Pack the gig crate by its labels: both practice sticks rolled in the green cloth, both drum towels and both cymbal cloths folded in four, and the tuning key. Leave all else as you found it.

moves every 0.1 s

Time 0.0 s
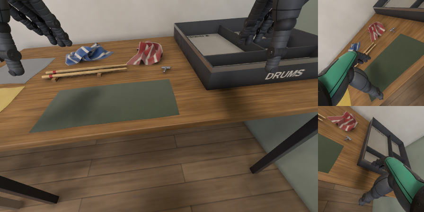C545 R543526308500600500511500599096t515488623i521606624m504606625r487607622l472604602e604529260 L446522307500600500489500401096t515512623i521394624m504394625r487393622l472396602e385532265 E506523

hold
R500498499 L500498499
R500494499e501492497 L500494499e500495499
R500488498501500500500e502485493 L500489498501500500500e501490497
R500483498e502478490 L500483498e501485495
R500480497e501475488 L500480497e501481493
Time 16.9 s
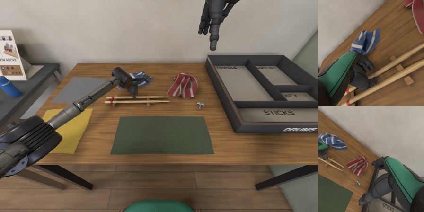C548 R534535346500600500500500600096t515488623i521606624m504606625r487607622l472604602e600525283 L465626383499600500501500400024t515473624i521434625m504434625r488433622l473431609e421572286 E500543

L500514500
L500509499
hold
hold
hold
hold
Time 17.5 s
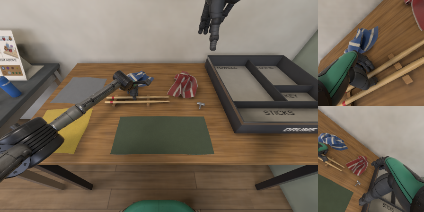C548 R534535346500600500500500600096t515488623i521606624m504606625r487607622l472604602e600525283 L465629383500600500501500400024t515473624i521434625m504434625r488433622l473431609e422574285 E500543

hold
hold
L499499501
hold
hold
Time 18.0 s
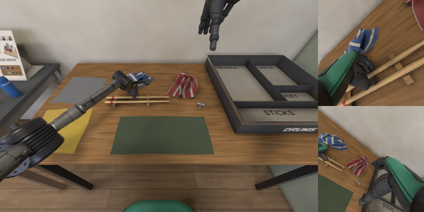C548 R534535346500600500500500600096t515488623i521606624m504606625r487607622l472604602e600525283 L465629383500600500501500400024t515473624i521434625m504434625r488433622l473431609e422573285 E500543

hold
Lt500496500i500503500m500503500r500503500l500503500
Lt500494500i500505500m500505500r500505500l500505500
Lt500494500i500505500m500505500r500505500l500505500
Lt500495500i500505500m500505500r500505500l500505500
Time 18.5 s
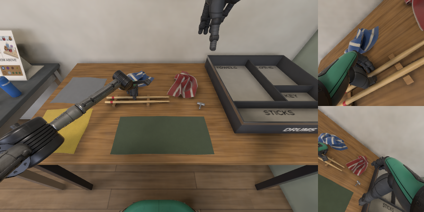C548 R534535346500600500500500600096t515488623i521606624m504606625r487607622l472604602e600525283 L465629383500600500501500400014t515467625i521438625m504438625r488437622l473436609e422573285 E500543

Lt500495500i500505500m500505500r500505500l500505500
Lt500499500i500502500m500501500r500506500l500505500
Lt500495498i500502499m500501499r500505500l500505500
Lt501490496i500504498m500502498r500501499
Lt501486495i500505498m500503498r500502499
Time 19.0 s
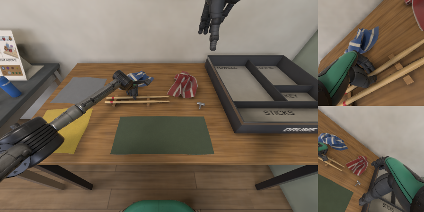C548 R534535346500600500500500600096t515488623i521606624m504606625r487607622l472604602e600525283 L465629383500600500501500400011t515466624i521441625m504441625r487443622l472443609e422573285 E500543

Lt501488496
Li499506498m500503499r500502499
hold
hold
L500496500i500506498
L500493499
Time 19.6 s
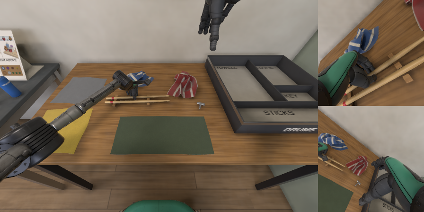C548 R534535346500600500500500600096t515488623i521606624m504606625r487607622l472604602e600525283 L465629383500600500501500400010t515465624i521441625m504441625r487442621l473444609e422573285 E500543

L500490499
L500489500
L500488500
L501487498
L503484493
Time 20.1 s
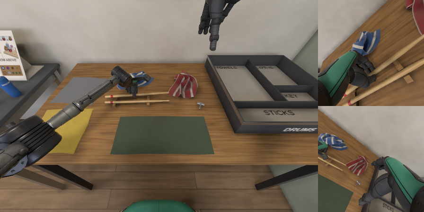C548 R534535346500600500500500600096t515488623i521606624m504606625r487607622l472604602e600525283 L465623383500600500501500400009t515465624i521440625m504441625r487443621l473444609e420572285 E500543

L507482487
L511483479
L514486473
L518491468
L521497464
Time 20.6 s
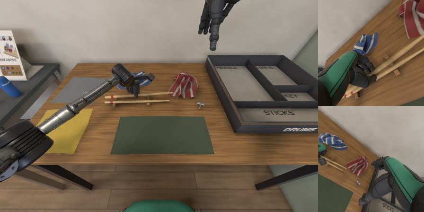C548 R534535346500600500500500600096t515488623i521606624m504606625r487607622l472604602e600525283 L471616372500600501501501400009t516465624i521440625m504441625r487443621l472444609e415574282 E500543

L525501459t499490497i500507498r501501500e493508490
L527503455
L529502452
L530502450499501500500
L530501451
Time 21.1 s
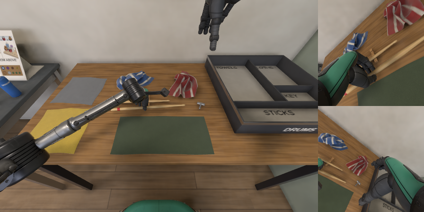C548 R534535346500600500500500600096t515488623i521606624m504606625r487607622l472604602e600525283 L484617350500600501501501400010t515465624i521441625m504441625r488442622l473444609e414579277 E500543

L530502453
L526502459e508509496
L521503465e507507497
L515505472e505506497
L512507476
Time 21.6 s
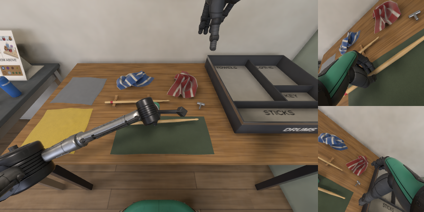C548 R534535346500600500500500600096t515488623i521606624m504606625r487607622l472604602e600525283 L495618330500600501501501400010t515465624i521441625m504441625r488442622l473444609e417584274 E500543

L509510480
L509513483
L507515486
L505515489
L503509494
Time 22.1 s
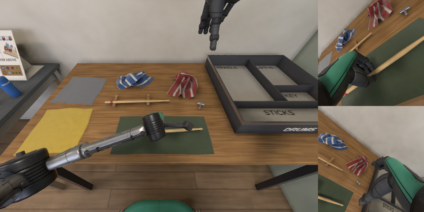C548 R534535346500600500500500600096t515488623i521606624m504606625r487607622l472604602e600525283 L499624322500600500501500400010t515465624i521441625m504441625r488442622l473444609e418587271 E500543

hold
L500500500
hold
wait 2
L500502500500501500500
L500505500500502501500
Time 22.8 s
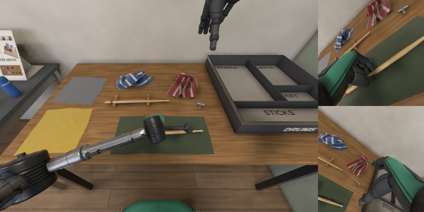C548 R534535346500600500500500600096t515488623i521606624m504606625r487607622l472604602e600525283 L500626322500600500500500400010t515465624i521441625m504441625r488442622l473444609e418588270 E500543

L500507500500503501500
L500507500500503501500
L500508499500503501500
L500507499500503501500
L500505499
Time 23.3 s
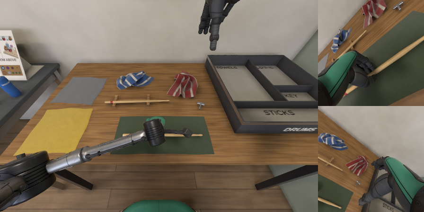C548 R534535346500600500500500600096t515488623i521606624m504606625r487607622l472604602e600525283 L500630322498600500495500400010t515465624i521441625m504441625r488442622l473444609e418588270 E500543

hold
L500500500
hold
hold
Lt500495499i500503499m500501500r500501500
Lt500501500i500501500m500501500r500501500
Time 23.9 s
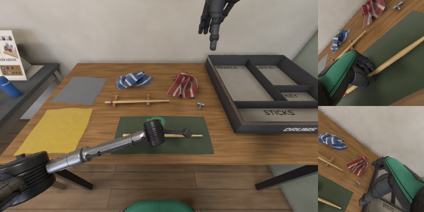C548 R534535346500600500500500600096t515488623i521606624m504606625r487607622l472604602e600525283 L500630322498600500495500400010t515466624i521441625m504441625r488442622l473444609e418588270 E500543

Li500499500m500499500r500499500l500499500
Lt500501500i500498500m500498500r500498500l500498500
Lt500501500i500497500m500497500r500497500l500497500
Lt500502500i500497500m500497500r500496500l500496500
Lt500504500i500496500m500496500r500493500l500492500
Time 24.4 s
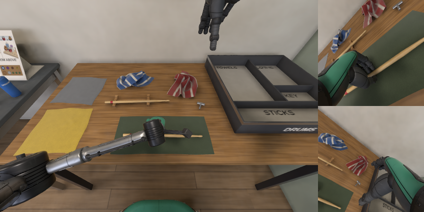C548 R534535346500600500500500600096t515488623i521606624m504606625r487607622l472604602e600525283 L500630322498600500495500400017t515468624i521437626m504437625r488438622l472440609e418588270 E500543

Lr500495500l500492500
Ll500494500
Lt500501500
hold
hold
L500492500t500503500i500498500m500498500r500498500l500498500
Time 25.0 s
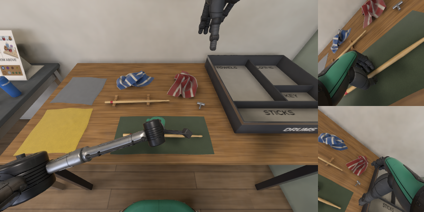C548 R534535346500600500500500600096t515488623i521606624m504606625r487607622l472604602e600525283 L500630322498600500495500400022t515471624i521434626m504435625r488434622l472432609e418588270 E500543

L500484501
L500480501t500502500
L499481502
L495482508e497492507
L490482517500499499500e494489508
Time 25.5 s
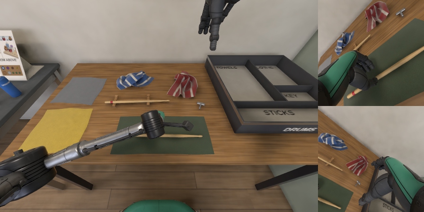C548 R534535346500600500500500600096t515488623i521606624m504606625r487607622l472604602e600525284 L498621324498600500495500400026t515474624i521433626m504433625r488433622l472430609e417586272 E500543

L483484527
L479487533500499499500
L477492536
L476497536500499500500
L475500537
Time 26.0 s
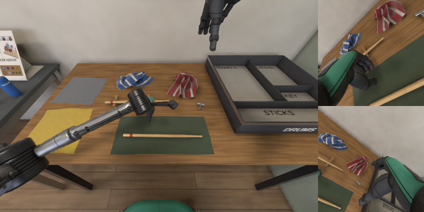C548 R534535346500600500500500600096t515488623i521606624m504606625r487607622l472604602e600525283 L488617341499600500496500400026t515474624i521433626m504433625r488433622l472430609e413581275 E500543

L473500538500498500500
L472501540
L473500540501499499500e495489507
L474502538
L475502535
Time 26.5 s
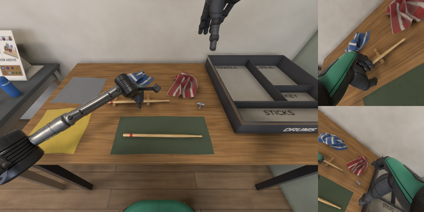C548 R534535346500600500500500600096t515488623i521606624m504606625r487607622l472604602e600525283 L475617360500600500498500400026t515474624i521433626m504433625r488433622l472430609e411576278 E500543

L478502529501499500500
L482502524
L486506519
L488509517
L491512513
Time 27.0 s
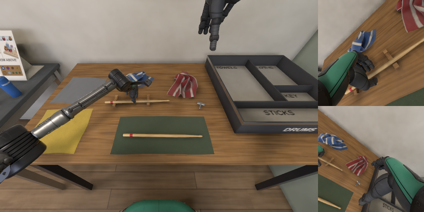C548 R534535346500600500500500600096t515488623i521606624m504606625r487607622l472604602e600525283 L467620371499600500499500400026t515474624i521433626m504433625r488433622l472430609e412574280 E500543

L493513510
L496510505
hold
hold
hold
L500505500
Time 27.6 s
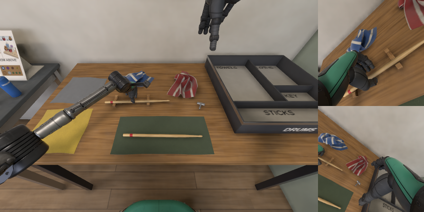C548 R534535346500600500500500600096t515488623i521606624m504606625r487607622l472604602e600525283 L465624373499600500499500400026t515474624i521433626m504433625r488433622l472430609e413575280 E500543

L500510501
L500513501
L500511501
L500508500
hold
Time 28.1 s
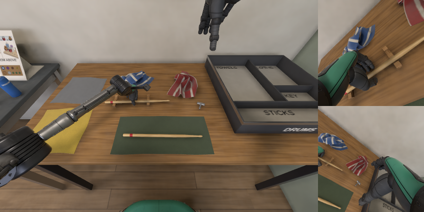C548 R534535346500600500500500600096t515488623i521606624m504606625r487607622l472604602e600525283 L465629374499600500499500400026t515474624i521433626m504433625r488433622l472430609e415576280 E500543

hold
hold
Lt500495500i500506500m500505500r500506500l500505500
hold
Lt500495500i500506500m500506500r500506500l500505500
Lt500496500i500506500m500506500r500506500l500505500
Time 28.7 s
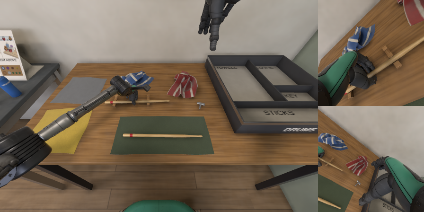C548 R534535346500600500500500600096t515488623i521606624m504606625r487607622l472604602e600525283 L465629374499600501499500400016t515469624i521438626m504438626r488438622l472435609e415576280 E500543

Lt500496500i500506500m500506500r500506500l500505500
Lt500496500m500506500r500506500l500505500
Lt500498499i499503499m500501499r500506500l500507500
Lt501493498i499504498m500501499r500502499
Lt501488496i499506497m500502498r500502499
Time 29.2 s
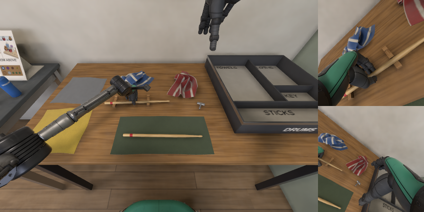C548 R534535346500600500500500600096t515488623i521606624m504606625r487607622l472604602e600525283 L465629374499600501499501400011t515468625i521443626m504443625r488445622l472445609e415576280 E500543

Lt501486496i500506498r500502499
Lm501503499r500502499l500501500
L500499500
L500496500i499507498
L500492500
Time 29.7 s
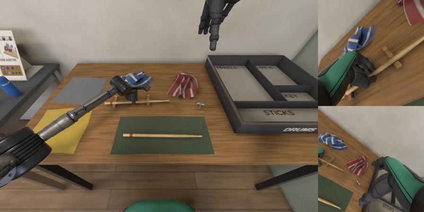C548 R534535346500600500500500600096t515488623i521606624m504606625r487607622l472604602e600525283 L465629374499600500499500400009t515467624i521442626m504443625r487445622l472446609e414576280 E500543

L499489500
L499488500
L500488500
L501487499
L504485494e495494501
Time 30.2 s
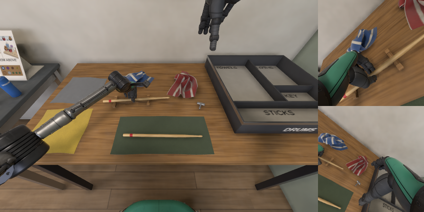C548 R534535346500600500500500600096t515488623i521606624m504606625r487607622l472604602e600525283 L465623374499600501499501400009t515467624i521442626m504443625r487445622l472447609e413575280 E500543

L507483488
L512485480499501500500
L516489474
L520494469
L521498466500501500500
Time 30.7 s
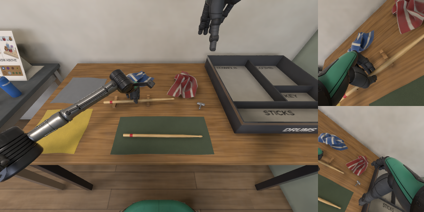C548 R534535346500600500500500600096t515488623i521606624m504606625r487607622l472604602e600525283 L471617364500600500498500400009t515467624i521442626m504443625r487445622l472447609e410575278 E500543

L524501461
L526501456
L529501451499501500500e500509492
L529502450e502509493
L528501452500501501500
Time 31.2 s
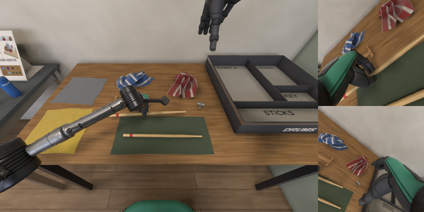C548 R534535346500600500500500600096t515488623i521606624m504606625r487607622l472604602e600525283 L484617341500600500497500400009t515467624i521442626m504443625r487445622l472447609e410580274 E500543

L526502455
L523501461
L520502467499501500500
L517503474t499488496
L513506479499501501500
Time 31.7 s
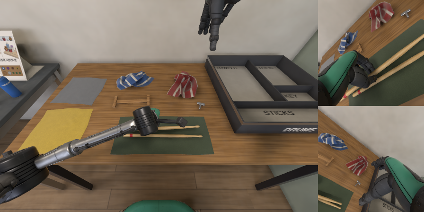C548 R534535346500600500500500600096t515488623i521606624m504606625r487607622l472604602e600525283 L495618323499600501496501400009t515467624i521442626m504443625r487445622l472447609e414585271 E500543

L511508482
L509512483e504505498
L507515485
L505515488
L503509493
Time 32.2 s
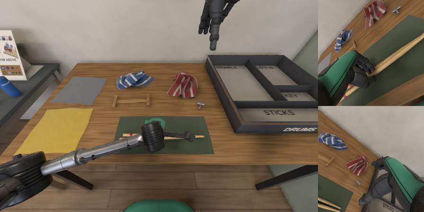C548 R534535346500600500500500600096t515488623i521606624m504606625r487607622l472604602e600525283 L499624315498600500495500400009t515467624i521442626m504443625r487445622l472447609e416588269 E500543

hold
L500500500
hold
hold
L499499510500502500500
L499499520500503499500
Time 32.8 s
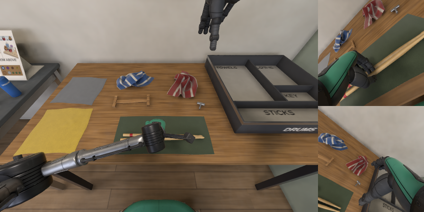C548 R534535346500600500500500600096t515488623i521606624m504606625r487607622l472604602e600525284 L499625317498600500493500400009t515467624i521442626m504443625r487445622l472447609e416588269 E500543

L499499526500504499500
L500499524500503499500
L500499518500502499500
L500499513500502499500
L500500509
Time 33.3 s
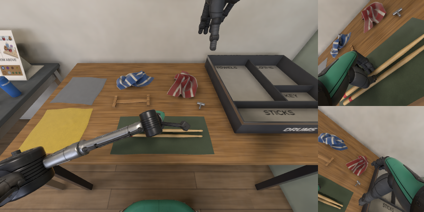C548 R534535346500600500500500600096t515488623i521606624m504606625r487607622l472604602e600525283 L499625326500600500489500401009t515467624i521442626m504443625r487445622l472447609e416586272 E500543

L500501506
L500503504
L500504503
L500506503
L500507502
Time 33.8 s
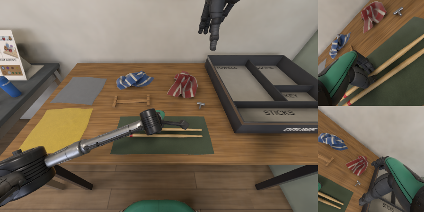C548 R534535346500600500500500600096t515488623i521606624m504606625r487607622l472604602e600525283 L500627328500600500489500401009t515467624i521442626m504443625r487445622l472447609e417586272 E500543

L500508502
L500508501
L499506500
hold
L500500500
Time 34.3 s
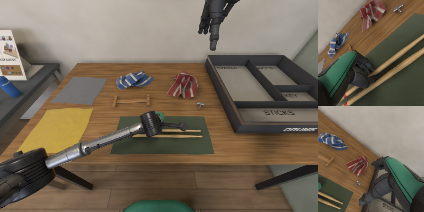C548 R534535346500600500500500600096t515488623i521606624m504606625r487607622l472604602e600525283 L499630329500600500489500401009t515467624i521442626m504443626r487445622l472447609e417587271 E500543

Le499497502
hold
hold
hold
Lt499494499i500504499m500502499r500501500
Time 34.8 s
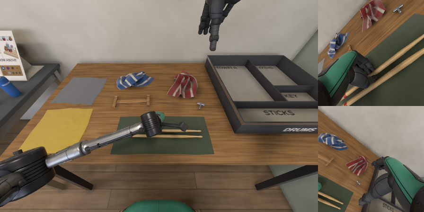C548 R534535346500600500500500600096t515488623i521606624m504606625r487607622l472604602e600525283 L499630329500600500489500401009t515467624i521442626m504443626r487445622l472447609e417586272 E500543

Lt500499500i500501500m500501500r500501500
Lt500501500i500499500m500499500r500499500l500499500
Lt500501500i500498500m500498500r500498500l500498500
Lt500502500i500497500m500497500r500497500l500497500
Li500497500m500497500r500496500l500496500
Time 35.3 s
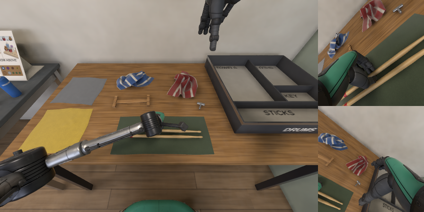C548 R534535346500600500500500600096t515488623i521606624m504606625r487607622l472604602e600525283 L499630329500600500489500401015t515469625i521439626m504440626r487443622l472444609e417586272 E500543

Li500496500m500496500r500496500l500496500
Lt500500499r500494500l500493500
Li500499500l500493500
Lt500499500i500501499
hold
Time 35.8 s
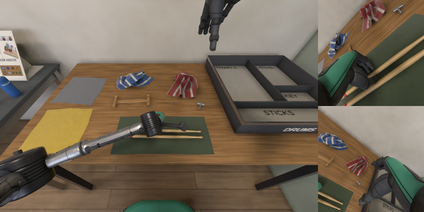C548 R534535346500600500500500600096t515488623i521606624m504606625r487607622l472604602e600525283 L499630329500600500489500401018t515469624i521437626m504437626r487436622l472435609e417586272 E500543

hold
L499494500
L499488500
L500484500
L500486499
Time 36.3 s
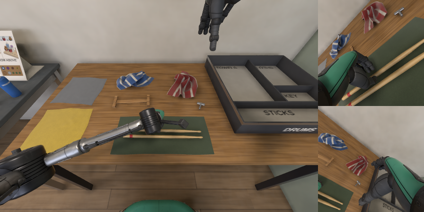C548 R534535346500600500500500600096t515488623i521606624m504606625r487607622l472604602e600525283 L499626329500600500489500401017t515469624i521437625m504437626r487436622l472435609e417585272 E500543

L501491499
L500496500
hold
hold
hold
L495493495501497500500t500505500i500495500m500495500r500495500l500494500
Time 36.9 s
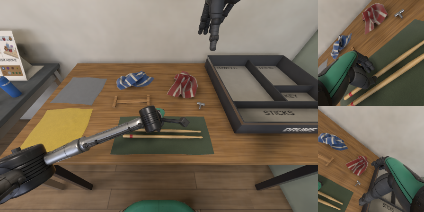C548 R534535346500600500500500600096t515488623i521606624m504606625r487607622l472604602e600525283 L499624329500600500489500401017t515469624i521437625m504437626r487436622l472435609e417585273 E500543

L489487491501495500500t500508500i500492500m500493500r500493500l500492500
L485486487500495500500
L484490486499496500500
L483494485499497500500
L483497484500497501500
